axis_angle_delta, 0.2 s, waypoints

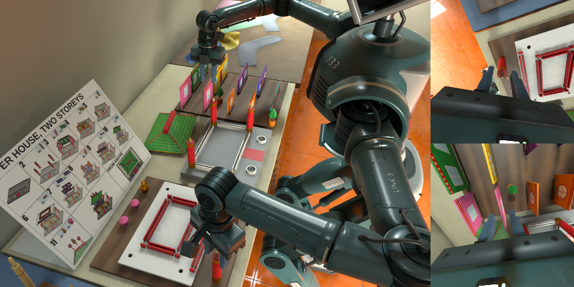R 518 -194 122, 0 0 -100, -100 0 0, 30. L 283 466 103, 0 0 -100, 86 -51 0, 37. Base. Camera 170 835 749, 23 -72 -65, -95 -30 0

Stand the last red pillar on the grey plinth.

right position: 0.0 0.0 0.0
left position: 0.2 -0.1 -2.4; rotation: 0.14 -0.99 0.06 0.1
